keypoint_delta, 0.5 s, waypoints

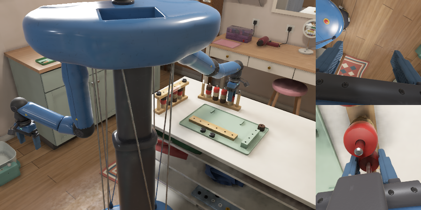R 491 901 1587, 0 100 0, 58 0 82, 39. L -624 904 1103, 0 100 0, -90 0 43, 94. Base. Camera 1768, 1 52 86, 100 -2 0

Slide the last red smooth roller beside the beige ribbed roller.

R500501500491501488509501512 L500500500 B500500500
